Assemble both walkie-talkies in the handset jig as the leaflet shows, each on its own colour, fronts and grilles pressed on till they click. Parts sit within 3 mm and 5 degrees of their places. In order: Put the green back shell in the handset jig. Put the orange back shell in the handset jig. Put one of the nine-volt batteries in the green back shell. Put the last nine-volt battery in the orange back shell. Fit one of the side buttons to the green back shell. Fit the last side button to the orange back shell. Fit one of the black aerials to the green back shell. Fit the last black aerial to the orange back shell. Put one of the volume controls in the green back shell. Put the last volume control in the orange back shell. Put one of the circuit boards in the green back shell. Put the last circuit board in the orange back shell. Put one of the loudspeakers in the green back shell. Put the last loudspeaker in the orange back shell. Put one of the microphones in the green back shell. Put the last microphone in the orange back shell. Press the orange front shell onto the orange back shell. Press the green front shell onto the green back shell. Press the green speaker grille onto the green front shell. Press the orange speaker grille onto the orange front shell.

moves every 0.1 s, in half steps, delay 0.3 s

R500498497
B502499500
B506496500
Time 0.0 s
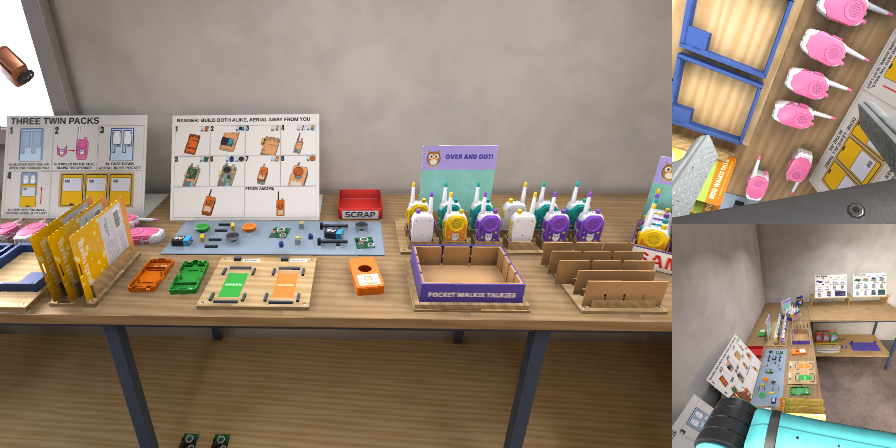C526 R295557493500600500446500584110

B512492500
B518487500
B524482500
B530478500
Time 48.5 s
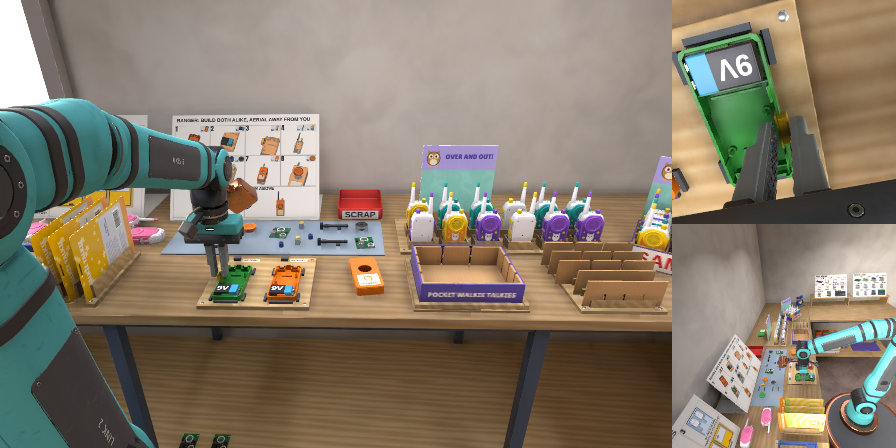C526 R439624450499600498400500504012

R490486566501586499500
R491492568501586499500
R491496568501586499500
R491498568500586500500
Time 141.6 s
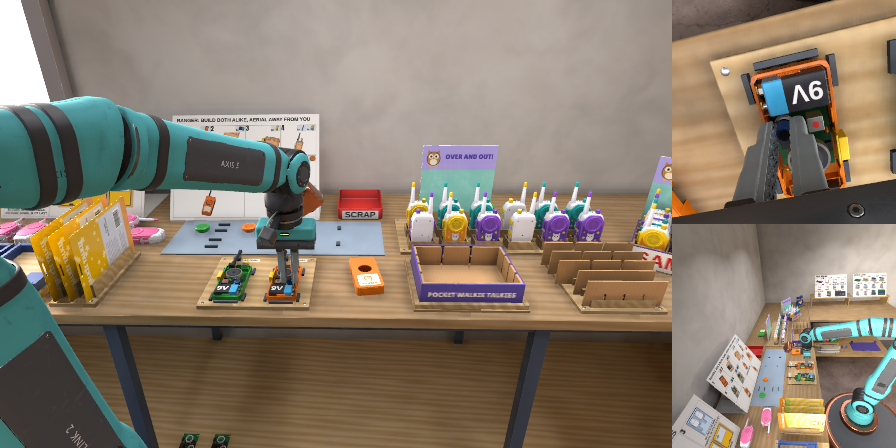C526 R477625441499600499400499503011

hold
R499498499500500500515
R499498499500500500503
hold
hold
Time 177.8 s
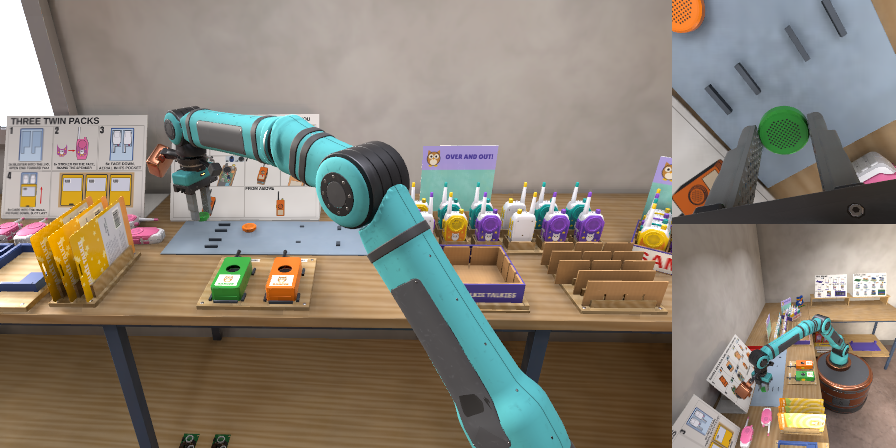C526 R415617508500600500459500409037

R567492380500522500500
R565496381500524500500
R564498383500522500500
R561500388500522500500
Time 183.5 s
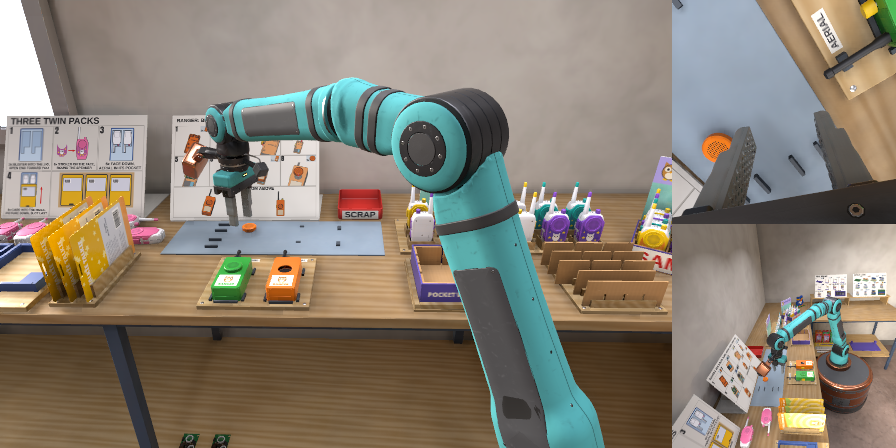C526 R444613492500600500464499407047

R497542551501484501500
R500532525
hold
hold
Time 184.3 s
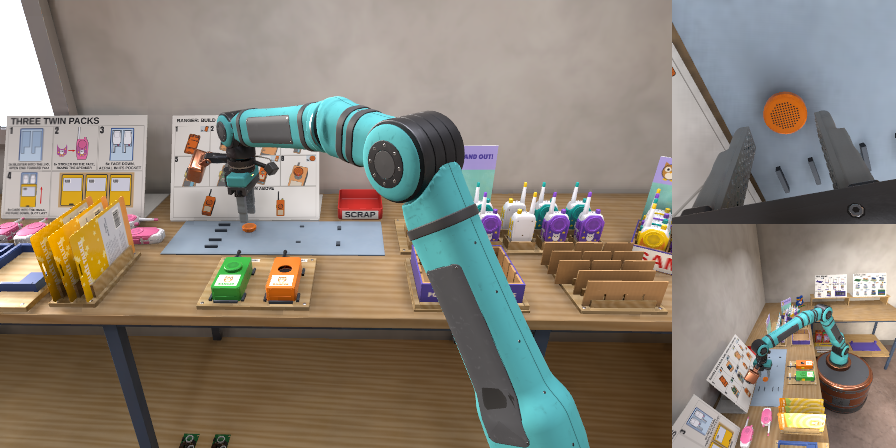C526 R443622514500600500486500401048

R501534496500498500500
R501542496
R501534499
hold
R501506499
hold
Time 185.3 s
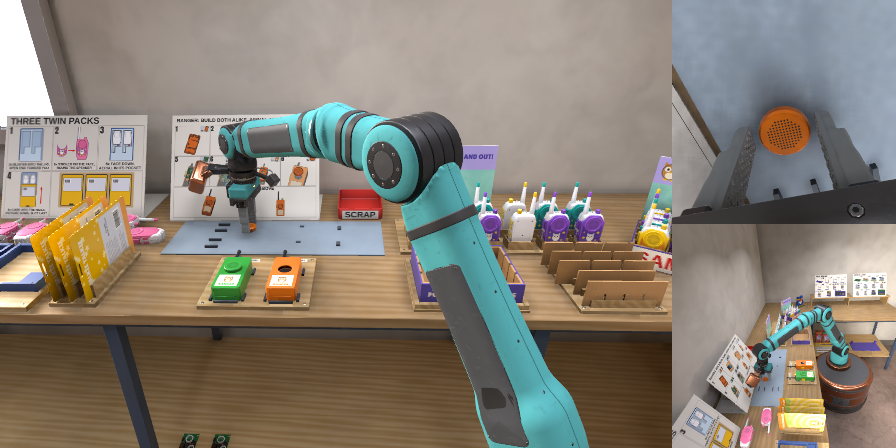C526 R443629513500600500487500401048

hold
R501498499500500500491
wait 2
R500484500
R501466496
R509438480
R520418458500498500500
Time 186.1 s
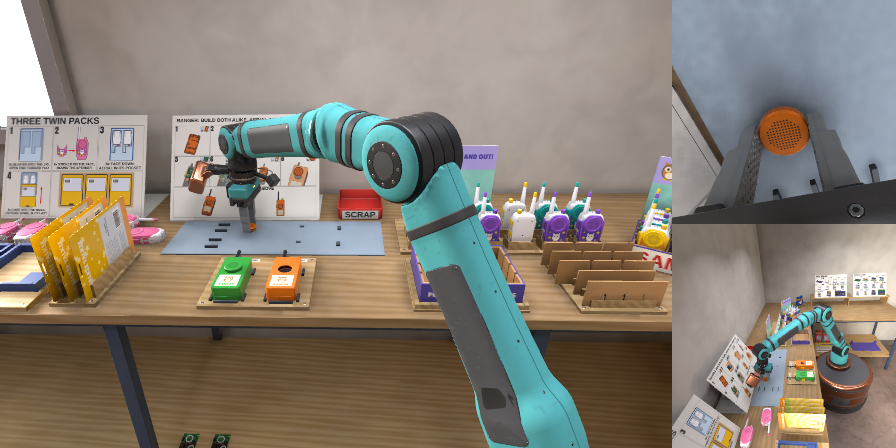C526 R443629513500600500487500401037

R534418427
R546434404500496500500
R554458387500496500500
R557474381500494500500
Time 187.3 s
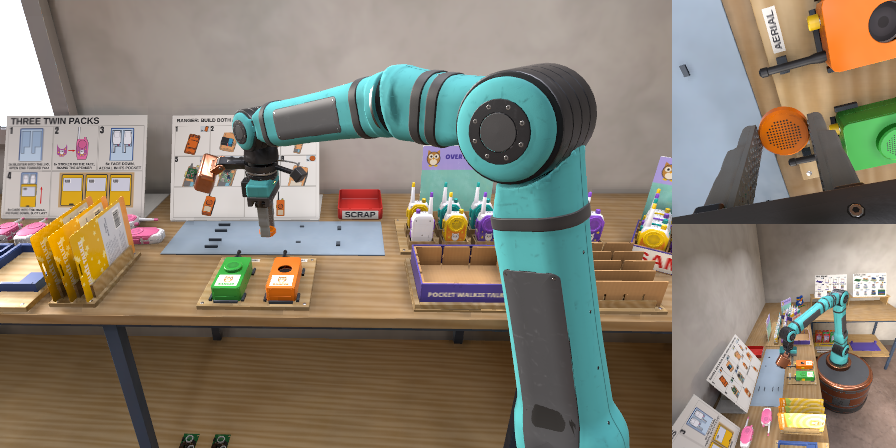C526 R464612471500600500493500400037

R536522425
R527528445
R514522469
R507512484
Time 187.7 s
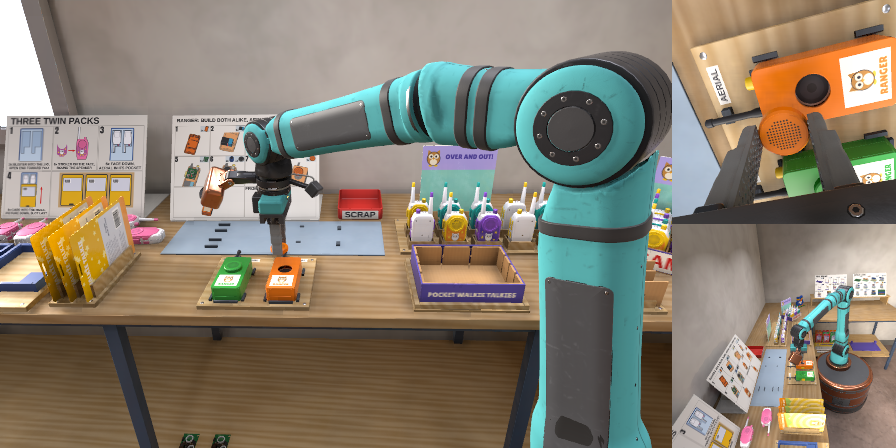C526 R472614454500600500496500400037

hold
hold
hold
R499504499501498499500
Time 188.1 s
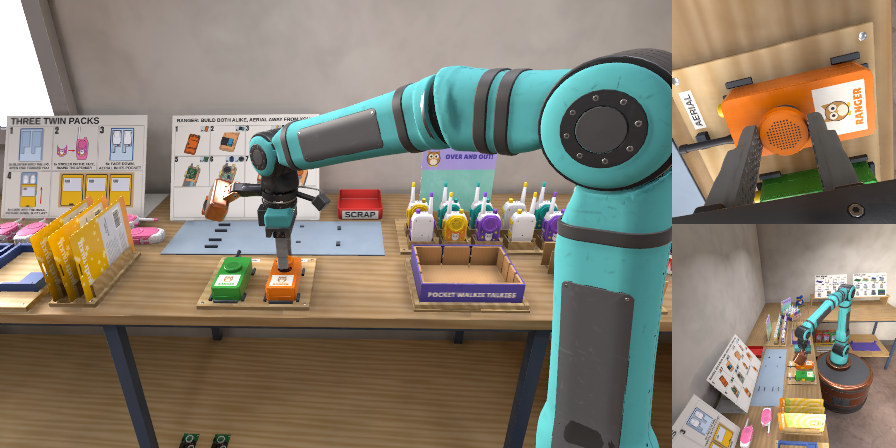C526 R475618449500600500497500400037

R499510499
R499514496
R500512497
R500510497
R501510499
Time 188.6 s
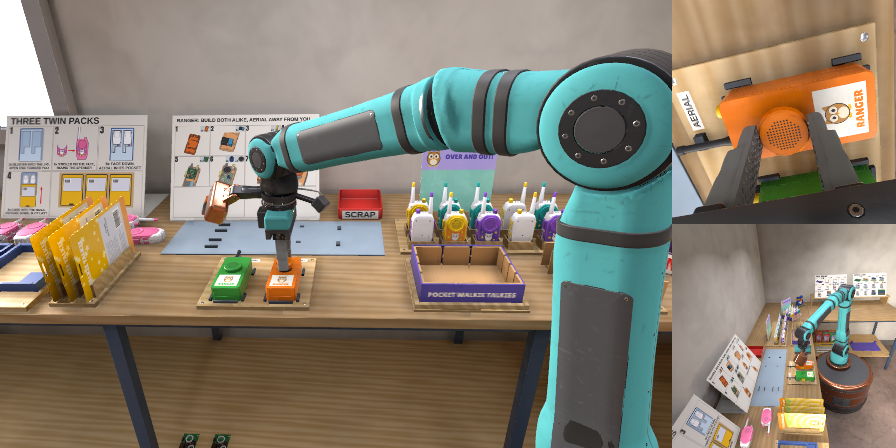C526 R474619449500600500497500400037

R501508499
hold
hold
R501500499
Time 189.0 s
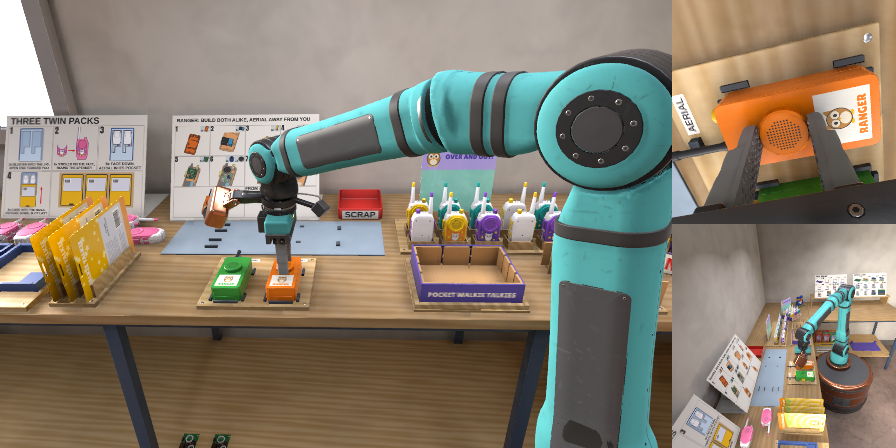C526 R474621449500600500497500400037

R500496497
R500494497
R500490497
hold
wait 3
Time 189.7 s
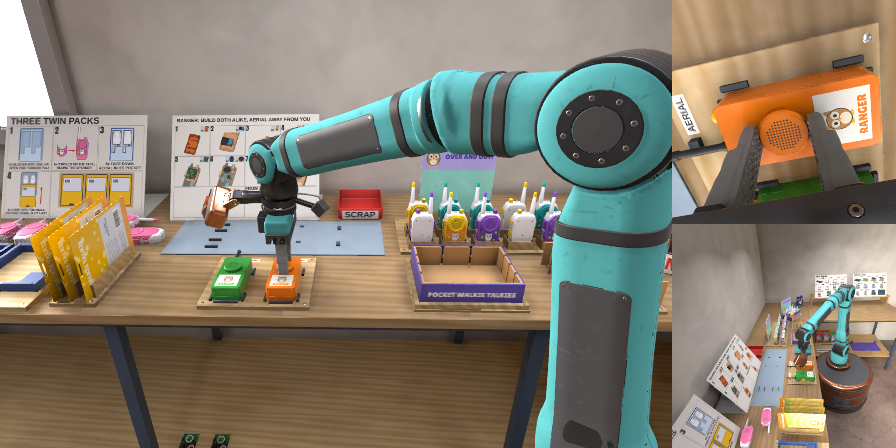C526 R474621449500600500497500400037

R500500500
R500502500
R501504499
R501502499500500500515
R501500499500500500505
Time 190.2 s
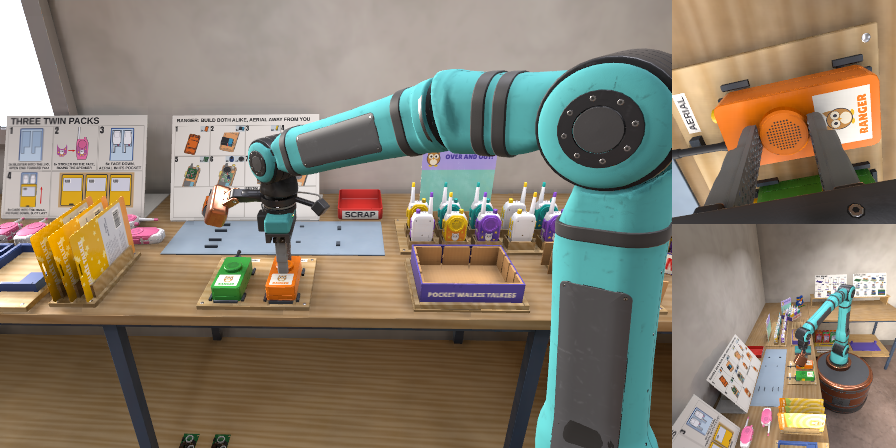C526 R474621449500600500497500400037

hold
hold
hold
hold
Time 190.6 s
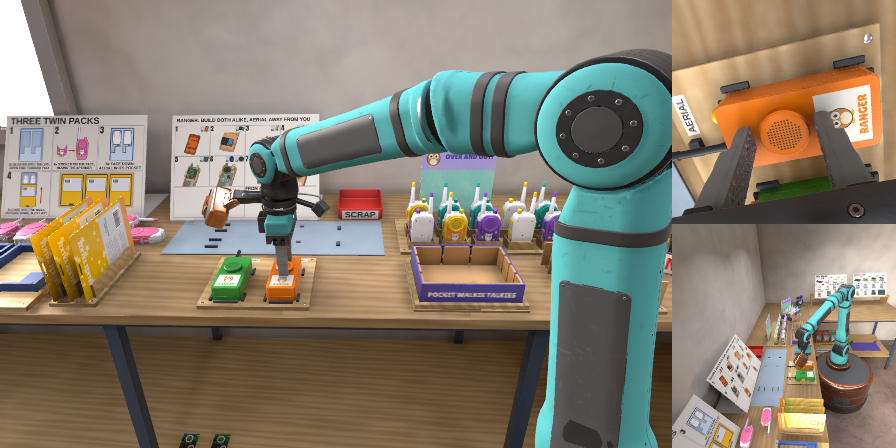C526 R474621449500600500497500400041

R500480497
R499460496501500501514
R500424486
R500400475500500500526
R500396466
R499412465
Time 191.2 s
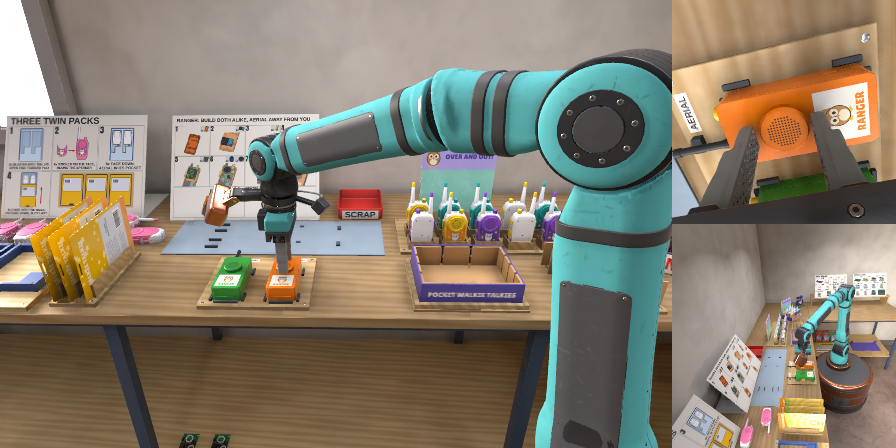C526 R474619449500600500497500400044

R499448473
hold
R500492494
hold
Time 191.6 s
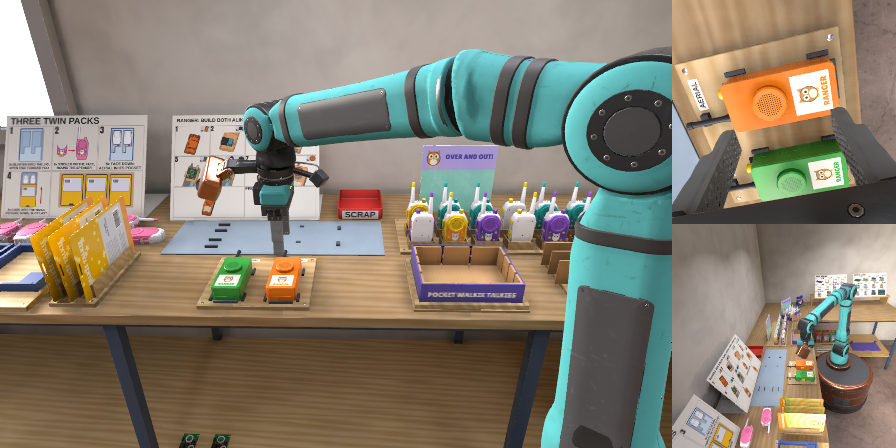C526 R474603444500600500497500400070

hold
hold
hold
hold
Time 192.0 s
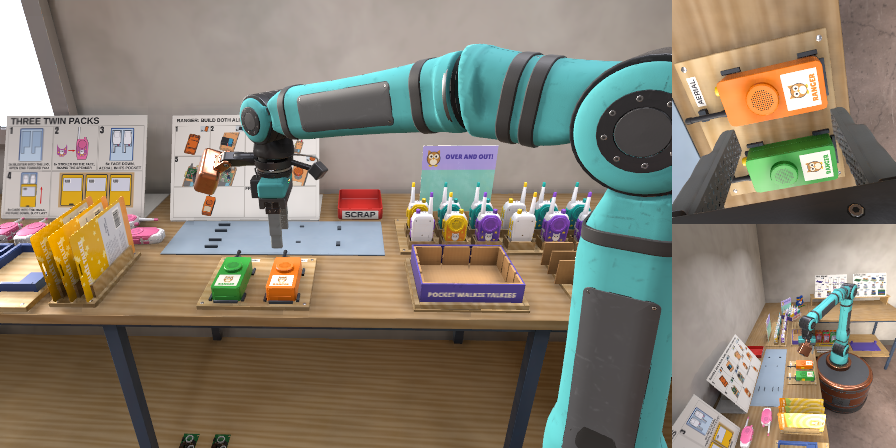C526 R474600442500600500497500400070

hold
hold
hold
hold
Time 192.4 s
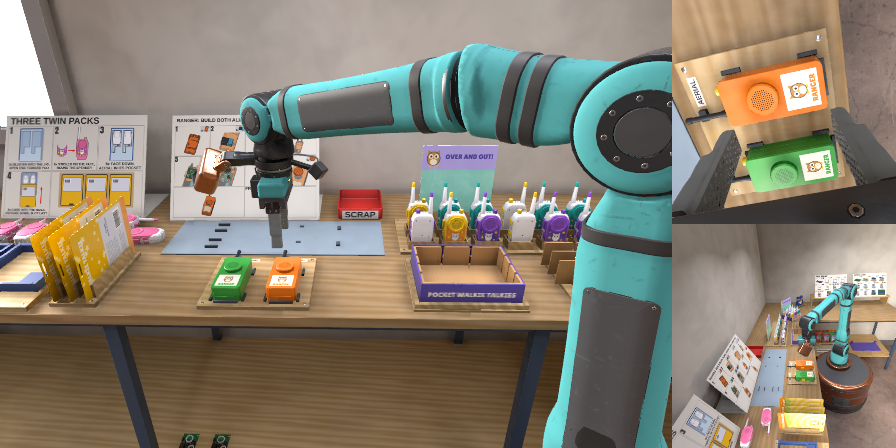C526 R474600442500600500497500400070

hold
hold
hold
hold
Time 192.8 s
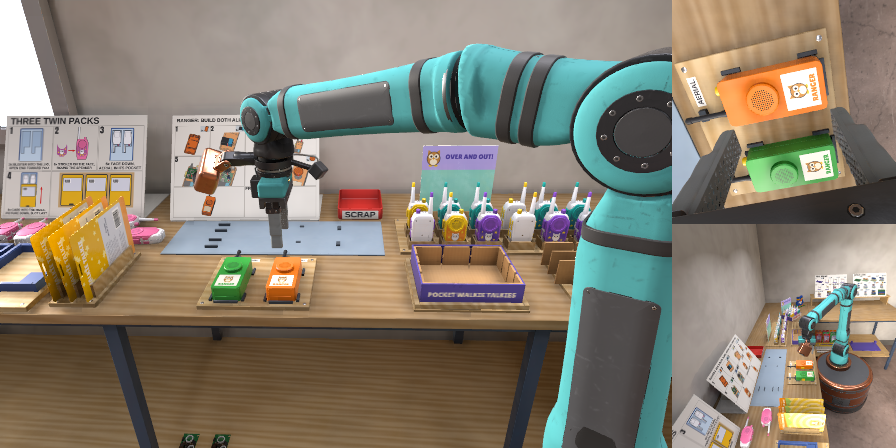C526 R474600442500600500497500400070

done
